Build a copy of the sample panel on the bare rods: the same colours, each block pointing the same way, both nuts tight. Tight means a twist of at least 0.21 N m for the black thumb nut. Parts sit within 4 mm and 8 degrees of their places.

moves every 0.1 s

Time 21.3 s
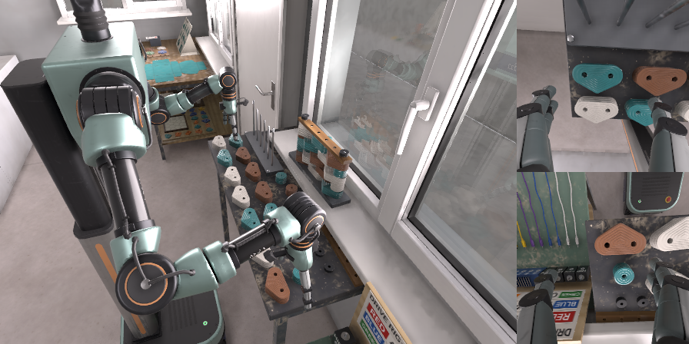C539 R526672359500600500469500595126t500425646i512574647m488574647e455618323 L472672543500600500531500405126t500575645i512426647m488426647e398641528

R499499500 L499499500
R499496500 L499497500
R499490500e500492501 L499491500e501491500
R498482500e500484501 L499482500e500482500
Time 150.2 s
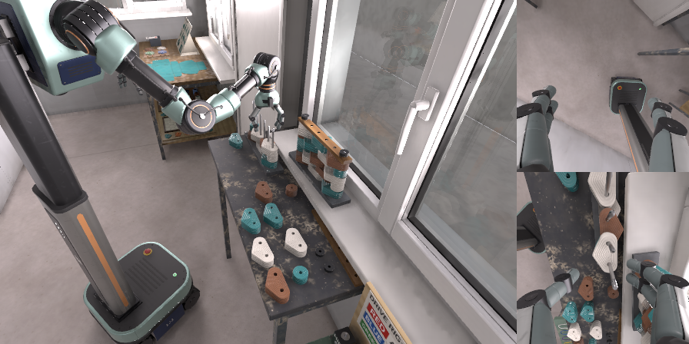C539 R510643502503600501595497531067t500457645i512542647m488542647e456606446 L347650602500600500579500438126t500575645i512426647m488426647e294618549

R485473470502501495500
R482488461502501495500
R483503458502500496500
R486513459501500498500
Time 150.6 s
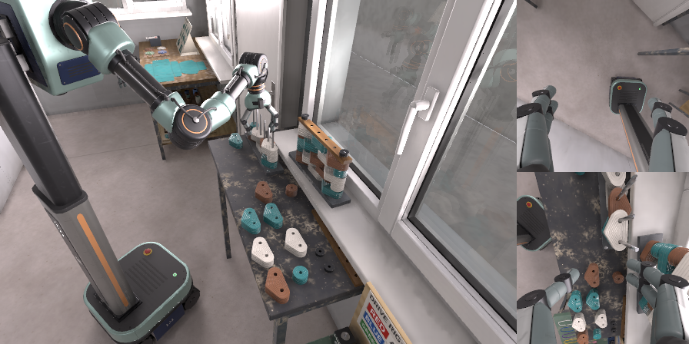C539 R503640486510599503595490531067t500457645i512542647m488542647e457599421 L347650602500600500579500438126t500575645i512426647m488426647e294618549

R492520462
R496525465500500502500
R500530466500500503500
R502533467499501504500
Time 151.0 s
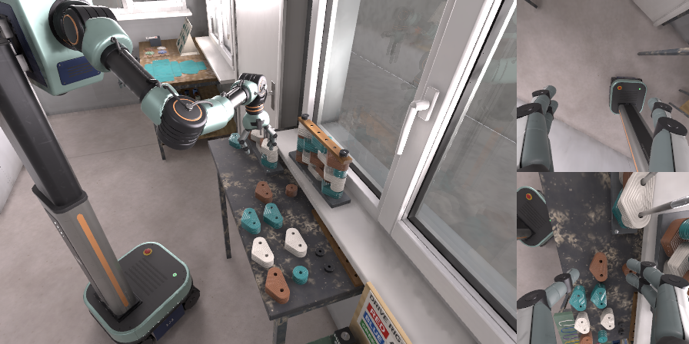C539 R502650473508600503595491530067t500457645i512542647m488542647e458585403 L347650602500600500579500438126t500575645i512426647m488426647e294618549

R504534471499501504500
R504537474499500504500
R504539479499500503500
R504540483499500502500
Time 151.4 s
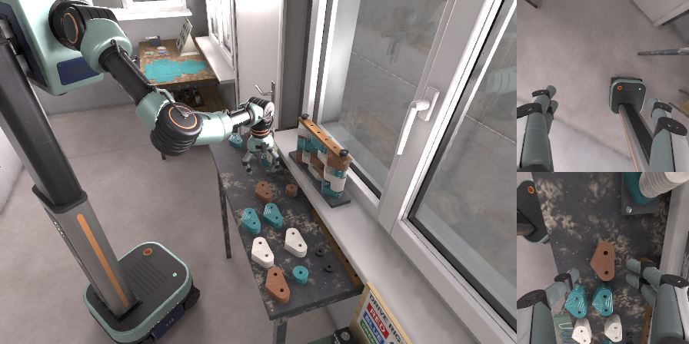C539 R505668462502600501595498530067t500457645i512542647m488542647e455589402 L347650602500600500579500438126t500575645i512426647m488426647e294618549

R503537488499500502500
R501531493499500501500
R500522497
R499515498
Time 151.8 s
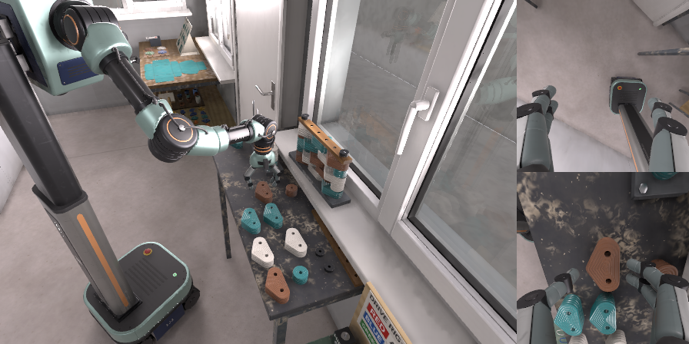C539 R506680459500600500595500530067t500457645i512542647m488542647e450598407 L347650602500600500579500438126t500575645i512426647m488426647e294618549

R498507498
R498501499
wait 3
R499499500
R499500499
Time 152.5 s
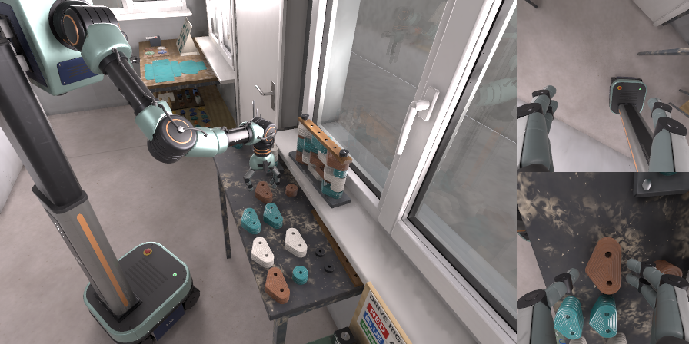C539 R506682459500600500596500530067t500457645i512542647m488542647e449600408 L347650602500600500579500438126t500575645i512426647m488426647e294618549

R500501499
R500503499
R500504499
R500504498
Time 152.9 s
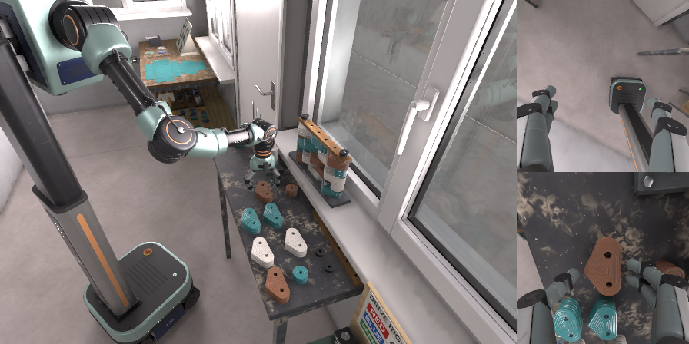C539 R506683458500600500595500530067t500457645i512542647m488542647e448601409 L347650602500600500579500438126t500575645i512426647m488426647e294618549

R500504499
R499504499
R499504499
R499504499
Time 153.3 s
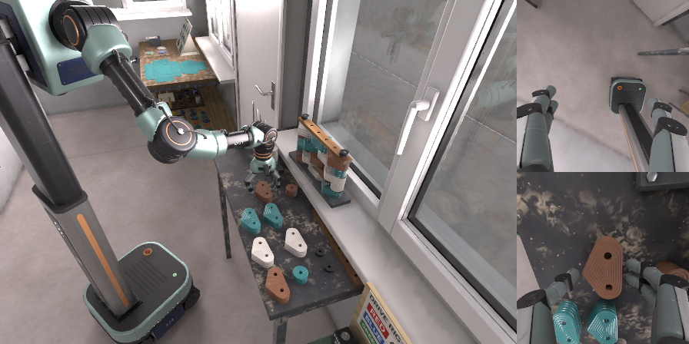C539 R506686458500600500596500530067t500457645i512542647m488542647e448602410 L347650602500600500579500438126t500575645i512426647m488426647e294618549

R499503500
hold
R499500500
hold
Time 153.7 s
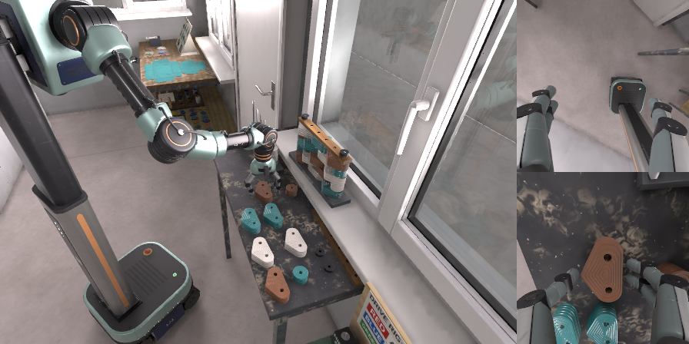C539 R506687458500600500595500530067t500457645i512542647m488542647e448602411 L347650602500600500579500438126t500575645i512426647m488426647e294618549

hold
Rt500503500i500497500m500497500
Rt500505500i500495500m500495500
Rt500505500i500495500
Rt500505500i500495500m500495500
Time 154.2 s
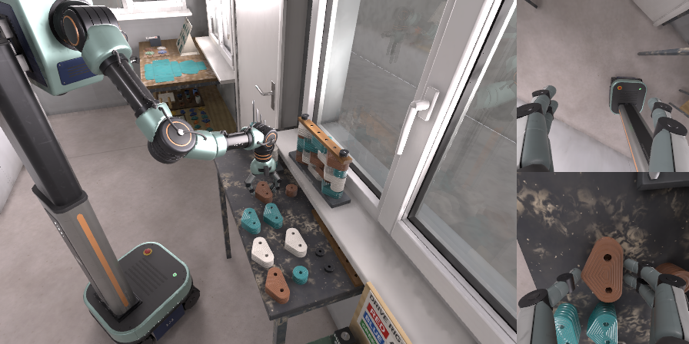C539 R506687458500600500596500530059t500461645i512537647m488538647e448603411 L347650602500600500579500438126t500575645i512426647m488426647e294618549

Rt500500501i500495500m500495500
Rt500499500i500495500m500495500
Ri500499500m500495500
Rt500509498i500495499m500495499
Rt500518497i500490498m500490498
Rt500525494i500484496m500484496
hold
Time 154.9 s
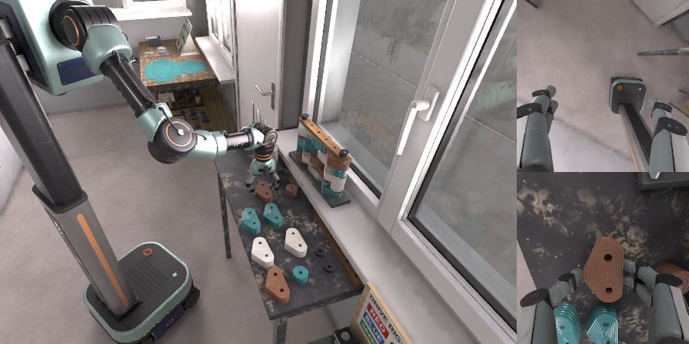C539 R506687458500600500596500530053t500463645i512533646m488533647e448603411 L347650602500600500579500438126t500575645i512426647m488426647e294618549

Rt500524494i500482496m500482496
Rt500523494
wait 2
R499493500
R499486500
R498478502
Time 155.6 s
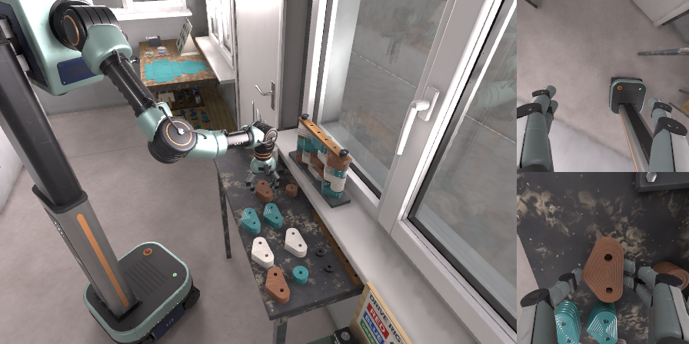C539 R506685458500600500596500530052t500464645i512533646m488533647e448601409 L347650602500600500579500438126t500575645i512426647m488426647e294618549

R497471506
R495465512501500499500
R494462517501500498500
R492461523501500497500
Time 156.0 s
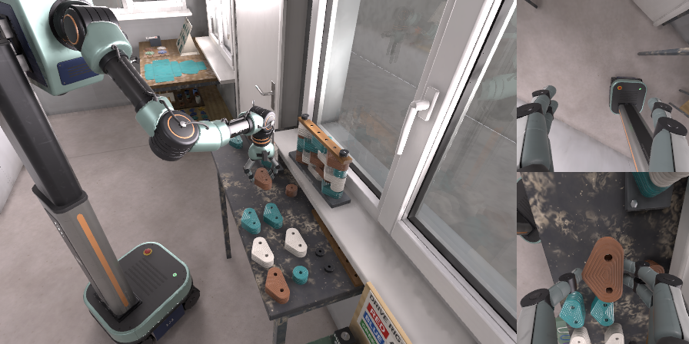C539 R505671463502600501595498530052t500464645i512533646m488533647e452595405 L347650602500600500579500438126t500575645i512426647m488426647e294618549

R490464526502500497500
R489467528502500497500
R489469529502499497500
R490471532502499497500
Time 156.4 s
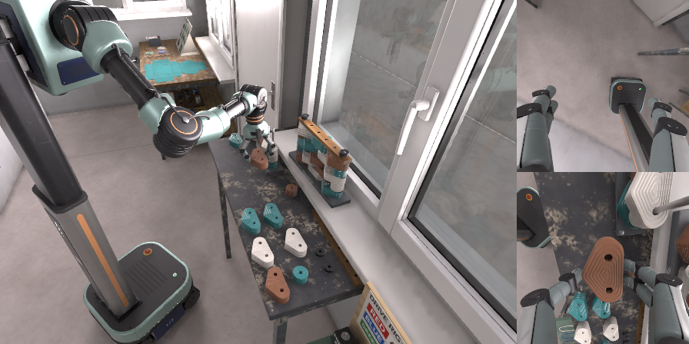C539 R501658475507600503595493530052t500464645i512533646m488533647e454594406 L347650602500600500579500438126t500575645i512426647m488426647e294618549

R491474533502500497500
R491475535502500497500
R491475536502499497500
R491477536
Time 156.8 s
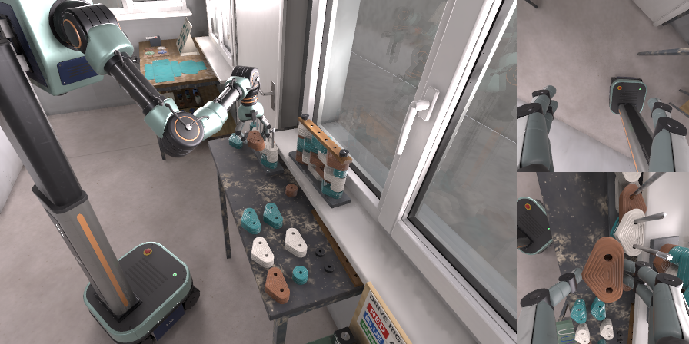C539 R498647490511599506595488530052t500464645i512533646m488533647e452603418 L347650602500600500579500438126t500575645i512426647m488426647e294618549

R491478535501500498500
R492478536501500499500
R495479536
R500481538500499501500
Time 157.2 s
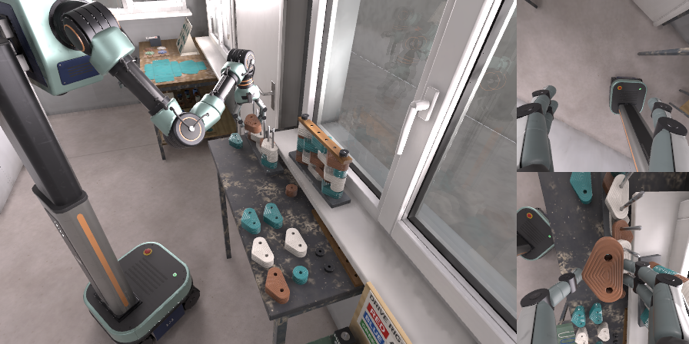C539 R495639505512599507594486530052t500464645i512533646m488533647e449611439 L347650602500600500579500438126t500575645i512426647m488426647e294618549

R505484539499499502500
R512488539498500504500
R517493536497500505500
R517500530496500506500
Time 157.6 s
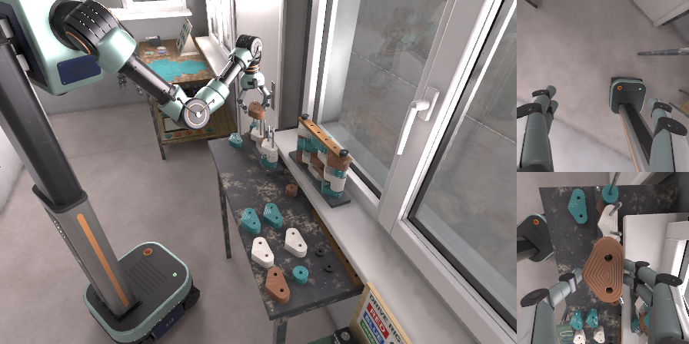C539 R500634521506600504595493531052t500464645i512533646m488533647e449608463 L347650602500600500579500438126t500575645i512426647m488426647e294618549

R515506523496500505500
R509510512497500503500
R503510505
R500506500
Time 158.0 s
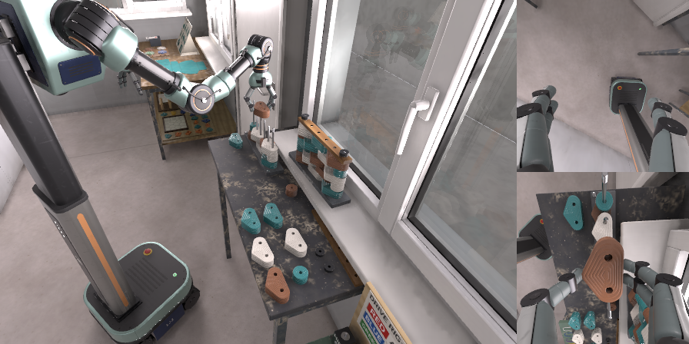C539 R504638529500600499595500532052t500464645i512533646m488533647e451603473 L347650602500600500579500438126t500575645i512426647m488426647e293618549

hold
hold
hold
hold
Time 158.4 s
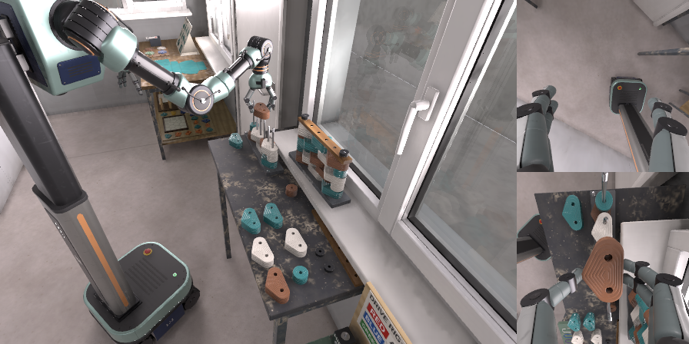C539 R504639528501600500595499532052t500464645i512533646m488533647e451603473 L347650602500600500579500438126t500575645i512426647m488426647e293618549

R500499499500499500500
R501500498
R500502498
R499503498
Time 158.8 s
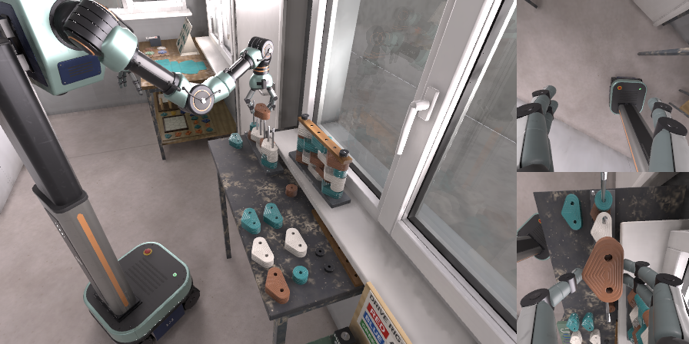C539 R504640528501600500595499532052t500464645i512533646m488533647e451603473 L347650602500600500579500438126t500575645i512426647m488426647e293618549

R499504498
R499504499
R499505499
R499504499
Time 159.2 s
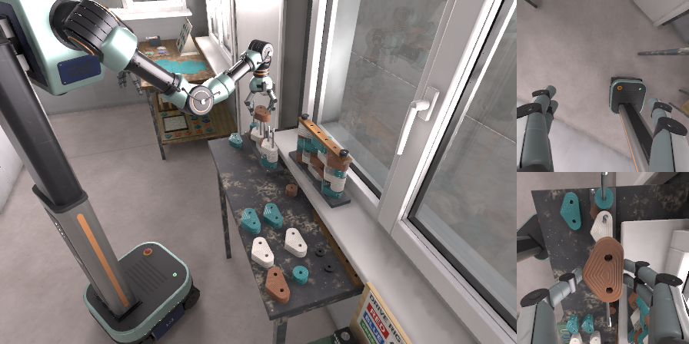C539 R504643528501600500595500532052t500464645i512533646m488533647e451604473 L347650602500600500579500438126t500575645i512426647m488426647e293618549

R499504499
R499503499
hold
hold
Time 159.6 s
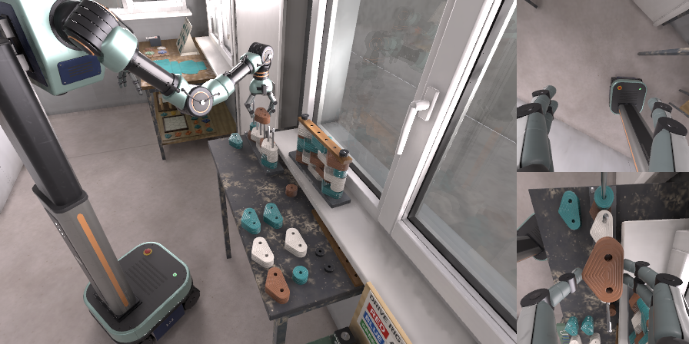C539 R504644528501600500595500532052t500464645i512533646m488533647e450604472 L347650602500600500579500438126t500575645i512426647m488426647e293618549

hold
R500502499
R500507499
R499512499
R499516499
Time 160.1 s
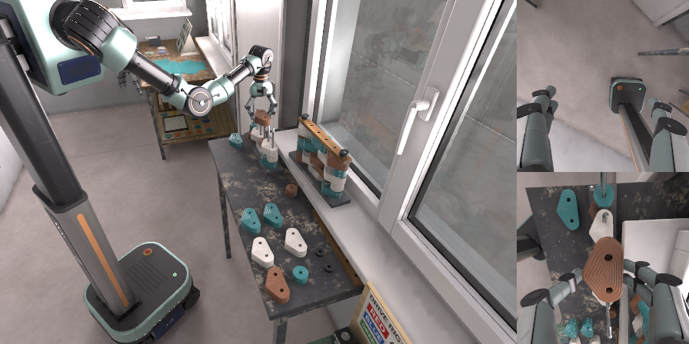C539 R505648528501600500595500532052t500464645i512533646m488533647e450605472 L347650602500600500579500438126t500575645i512426647m488426647e293618549

R499520499
R499522499
R499522500
R500522500
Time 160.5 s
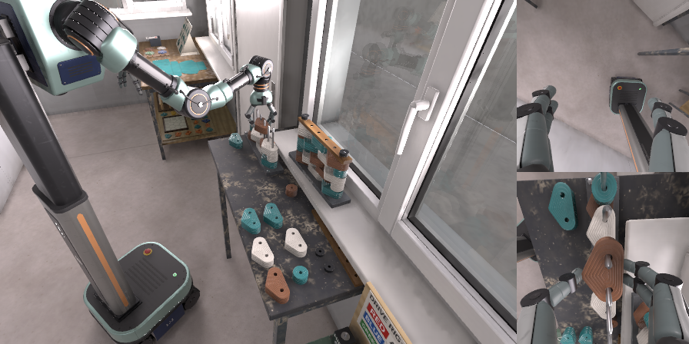C539 R505656528500600500595500532052t500464645i512533646m488533647e448606472 L347650602500600500579500438126t500575645i512426647m488426647e294618549

R499519500
R499517499
R499513499
R499510499
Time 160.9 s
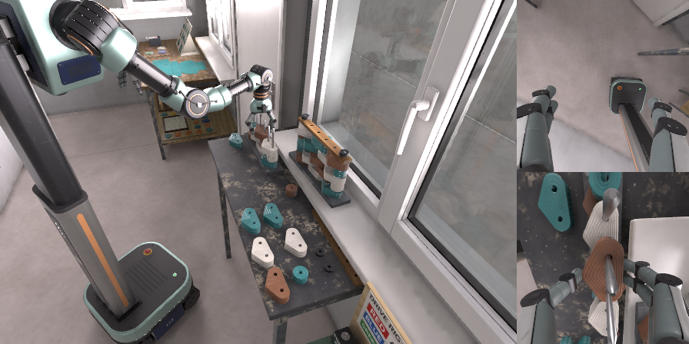C539 R504665528500600500595500532052t500464645i512533646m488533647e447606473 L347650602500600500579500438126t500575645i512426647m488426647e294618549

hold
hold
R499498500
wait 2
R499499499t500517497i500486498m500486497
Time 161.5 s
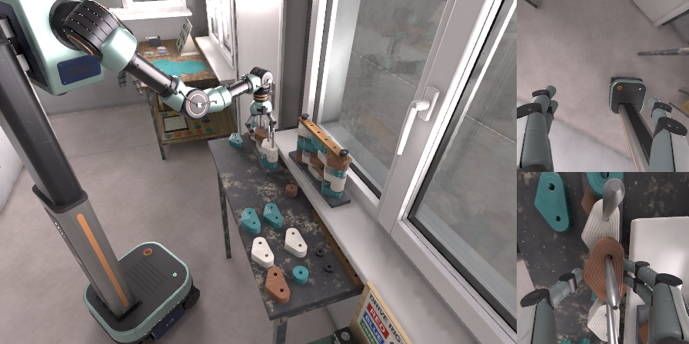C539 R504667528501600500595499532052t500464645i512533647m488533647e447606473 L347650602500600500579500438126t500575645i512426647m488426647e294618549

Rt500506499i500495499m500495499
Rt500499500i500501500m500501500
Rt500498500i500502500m500502500
Rt500497500i500503500m500503500
Rt500497500i500504500m500504500
Rt500497500
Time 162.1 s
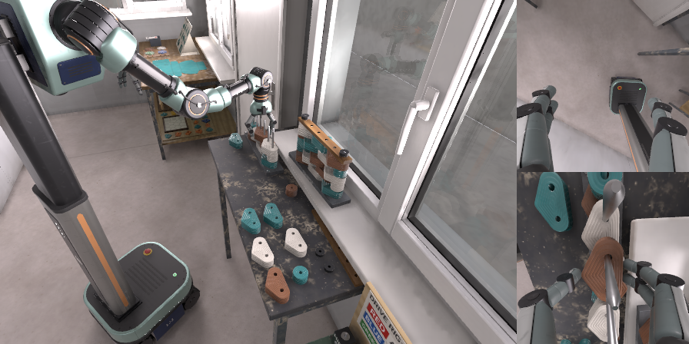C539 R504667529501600500595499532058t500460645i512536647m488536647e447607473 L347650602500600500579500438126t500575645i512426647m488426647e294618549

R499499499t500499500i500503500m500504500
hold
hold
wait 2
R499492499t500498500i500503500m500502500
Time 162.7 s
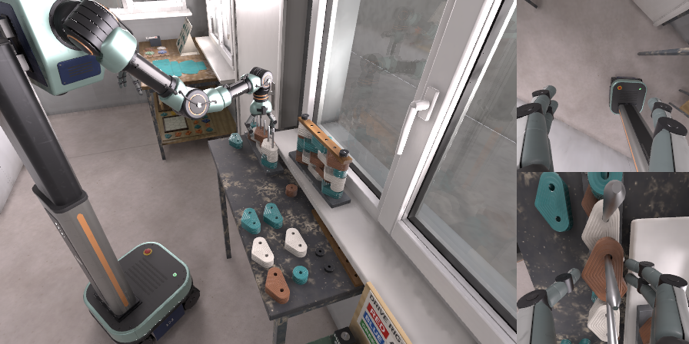C539 R504667529501600500595499532064t500459645i512539647m488540647e447607473 L347650602500600500579500438126t500575645i512426647m488426647e294618549

R499485499
R500476499
R499470499
R499461499
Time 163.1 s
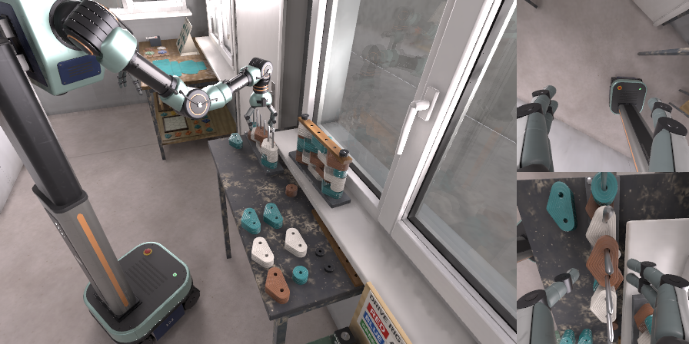C539 R504656529501600500595499532067t500457645i512542646m488542647e448606472 L347650602500600500579500438126t500575645i512426647m488426647e294618549

R496456499501500500500
R488455501502500498500
R477463503503500497500
R466479507504500497500
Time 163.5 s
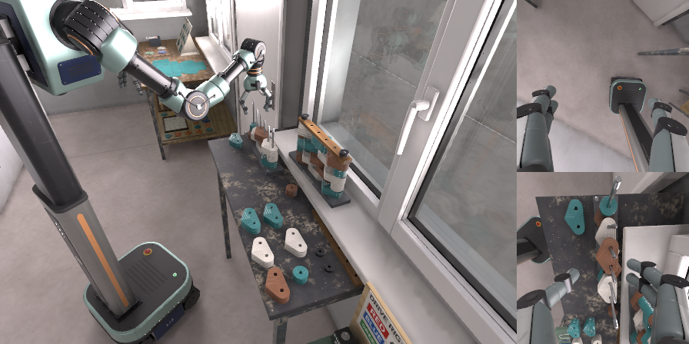C539 R498640530504600504594495532068t500457645i512542646m488542647e447607471 L347650602500600500579500438126t500575645i512426647m488426647e294618549

R459496511504501497500
R461512515503501498500
R467523517
R475531518499500501500
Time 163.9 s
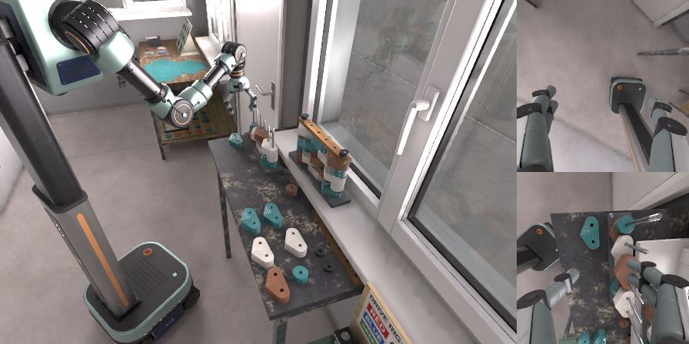C539 R483646537507600507595491531068t500457645i512542646m488542647e434614473 L346650602500600500579500438126t500575645i512426647m488426647e294618549

R479536518497500503500
R484538518497500503500
R488538517497500503500
R491540514498500503500
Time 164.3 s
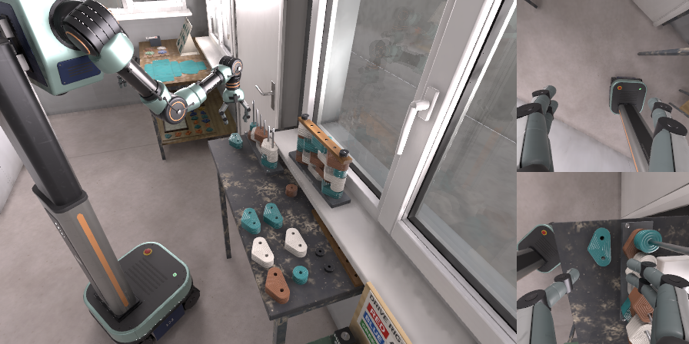C539 R476663544502600502595498531068t500457645i512542646m488542647e427614480 L347650602500600500579500438126t500575645i512426647m488426647e294618549

R493540511498501502500
R495536506
R497532503500500501500
R499525501
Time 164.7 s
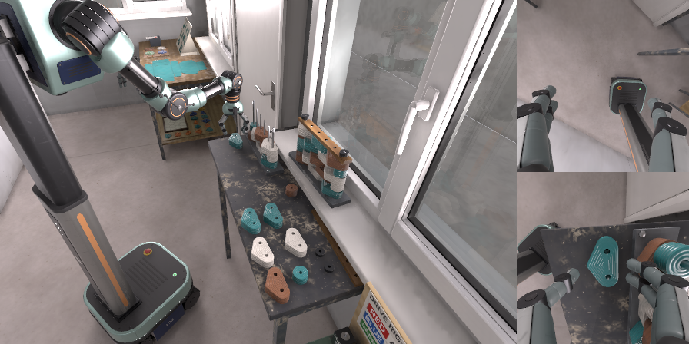C539 R474678547500600500595500531068t500457645i512542646m488542647e427612483 L347650602500600500579500438126t500575645i512426647m488426647e294618549

R500516499500500500500
R500509498
hold
hold
hold
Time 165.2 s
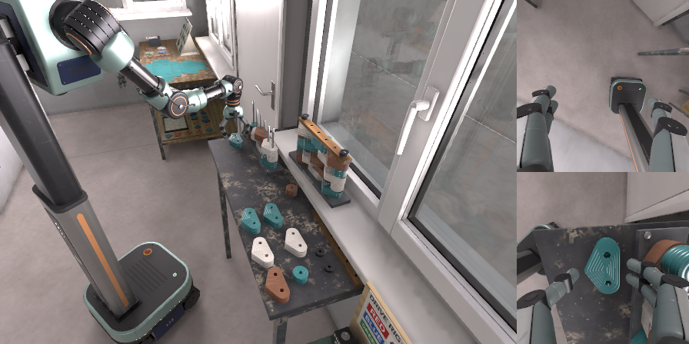C539 R475681547500600500595500531068t500457645i512542646m488542647e428611484 L347650602500600500579500438126t500575645i512426647m488426647e294618549

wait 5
R500500498t500502500i500498500m500498500
R500501497t500509500i500493500m500493500
R500503496t500503500i500498500m500498500
R500504497t500510499i500492499m500492499
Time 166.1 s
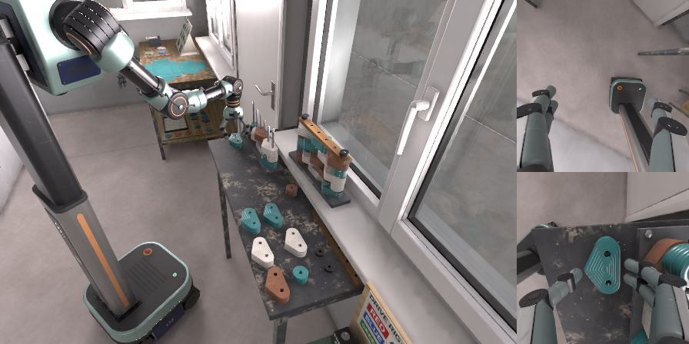C539 R475682547500600500595500531058t500462645i512538647m488538647e428612483 L347650602500600500579500438126t500575645i512426647m488426647e294618549

R500505497t500498500i500501500m500501500
R499505497
R499505497t500494500
R500505498t500497500
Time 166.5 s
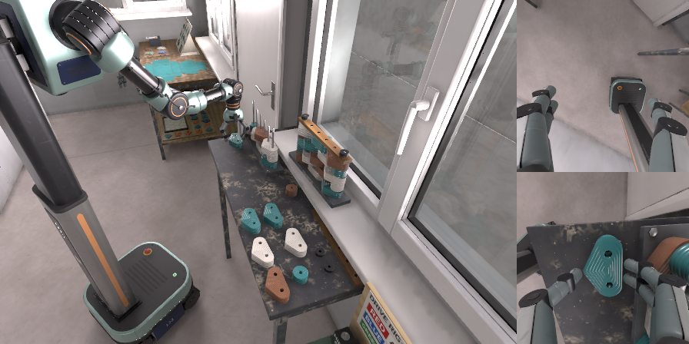C539 R475685546500600500595500531060t500461645i512538646m488538647e428612483 L347650602500600500579500438126t500575645i512426647m488426647e294618549

R500505498t500499500
R500504498
R500503498
R500500499
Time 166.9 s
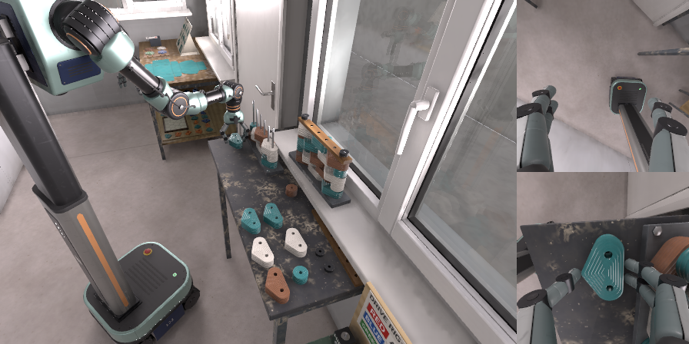C539 R475687546500600500595500531062t500460645i512539647m488538647e429611483 L347650602500600500579500438126t500575645i512426647m488426647e294618549

hold
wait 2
Rt500505500i500495500m500495500
hold
Rt500505500i500495500m500495500
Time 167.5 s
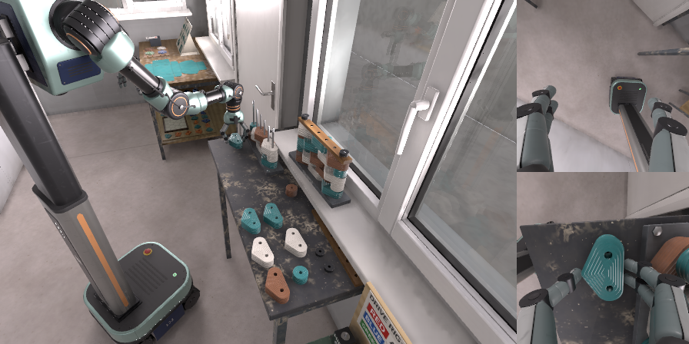C539 R475687546500600500595500531056t500463645i512536647m488536647e428611483 L347650602500600500579500438126t500575645i512426647m488426647e294618549

Rt500500501i500499500m500499500
Rt500507499i500495499m500494499
Rt500516497i500488498m500488498
Rt500524493i500483496m500482496
Rt500522494
Rt500523494i500482496m500481496
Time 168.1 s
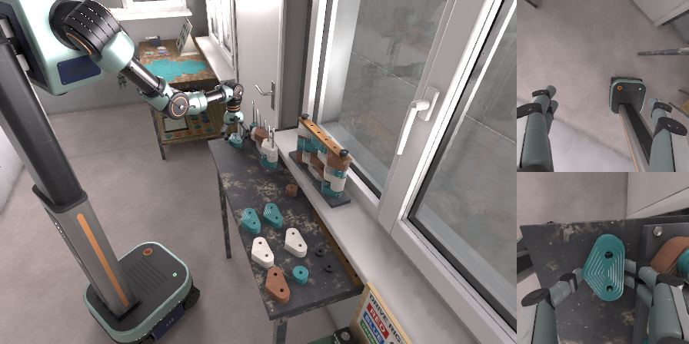C539 R475687546500600500595500531051t500465645i512534646m488534647e428611483 L347650602500600500579500438126t500575645i512426647m488426647e294618549

hold
hold
R500492499500499500500
R500485499501497500500
R499477499501494499500
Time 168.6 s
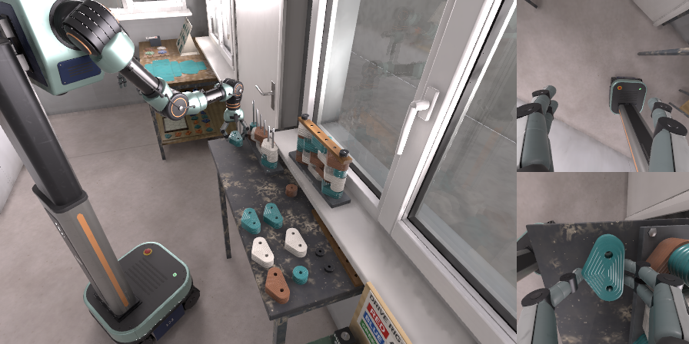C539 R475683546500600500594500534051t500465645i512534646m488534647e428612483 L347650602500600500579500438126t500575645i512426647m488426647e294618549

R499471499501491499500
R499468500501487499500
R499469499501483499500
R498474498500481499500
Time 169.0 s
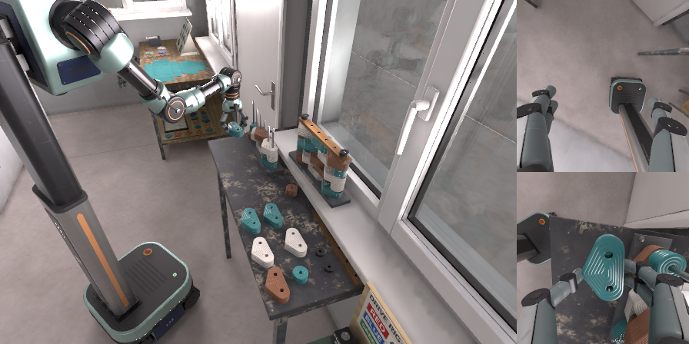C539 R475672546501600502587498549051t500465645i512534646m488534647e426614481 L347650602500600500579500438126t500575645i512426647m488426647e294618549

R499476498501480499500
R500479498501481499500
R501482498501482498500
R501484498501481498500
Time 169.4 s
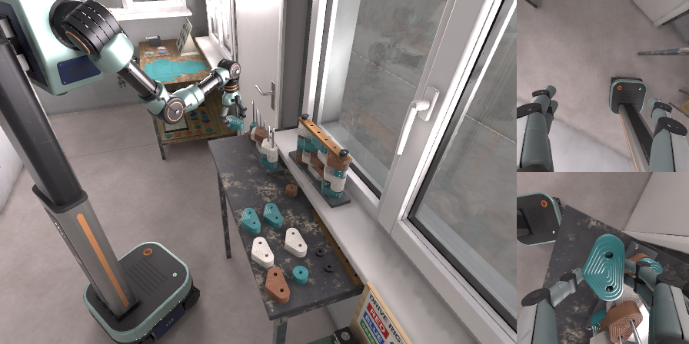C539 R475663546503600504567495574051t500465645i512534646m488534647e425614480 L347650602500600500579500438126t500575645i512426647m488426647e294618549

R500484499500481498500
R501485499500481498500
R501486499501482498500
R500486498501481498500
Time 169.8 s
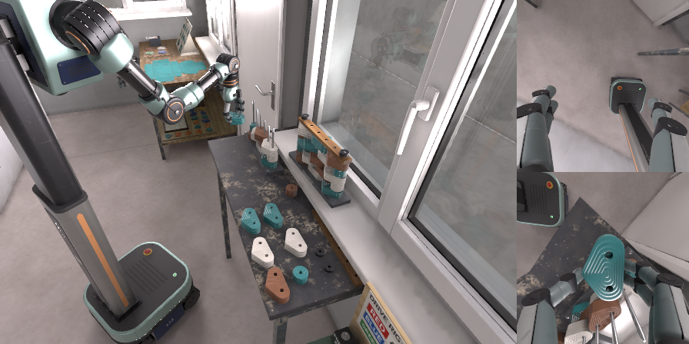C539 R476657546505600506544492590051t500465645i512534646m488534647e425614480 L347650602500600500579500438126t500575645i512426647m488426647e294618549

R499486498500481498500
R499486499500482498500
R500487500500482498500
R501488500500481498500
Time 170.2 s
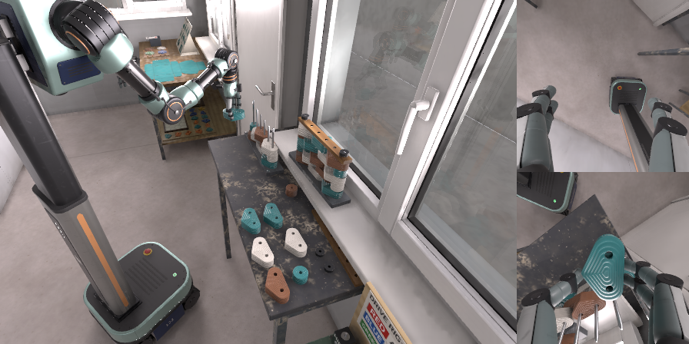C539 R475653546506600507521492597051t500465645i512534646m488534647e425614480 L347650602500600500579500438126t500575645i512426647m488426647e294618549

R502488500500481498500
R502488499500481497500
R501488499500482497500
R501489499500482498500
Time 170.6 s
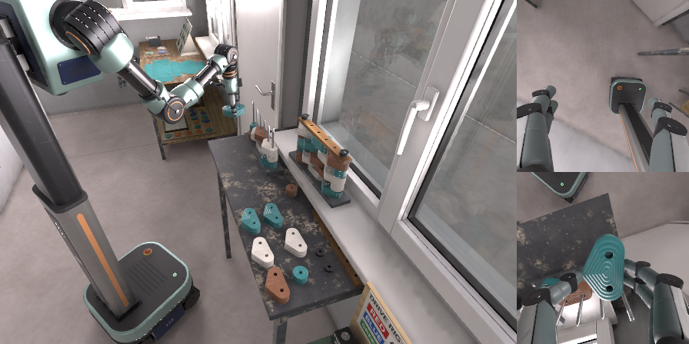C539 R476649546507599509493492599051t500465645i512534646m488534647e425614481 L347650602500600500579500438126t500575645i512426647m488426647e294618549

R502489500500481498500
R503489500500481497500
R502489500499481497500
R502489499499481497500
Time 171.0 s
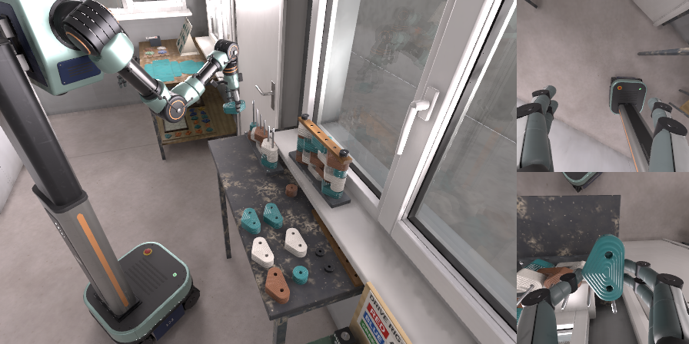C539 R478644547508599510463494592051t500465645i512534646m488534647e426613481 L347650602500600500579500438126t500575645i512426647m488426647e294618549

R502489499499481498500
R503490499499482498500
R504491500499481497500
R505491501499481497500
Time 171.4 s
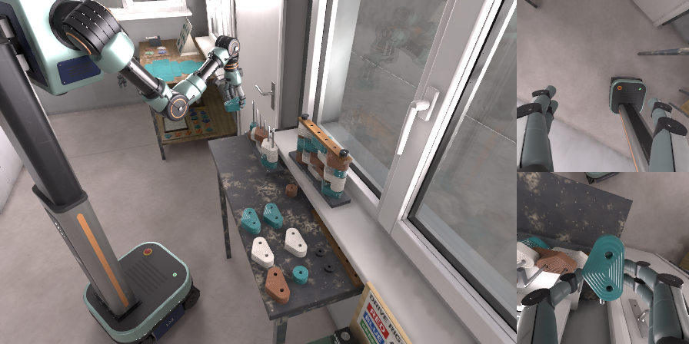C539 R479641547509599511438497579051t500465645i512534646m488534647e428612482 L347650602500600500579500438126t500575645i512426647m488426647e294618549

R505491500499482498500
R505492500499482498500
R506492500498481498500
R507491501498481497500
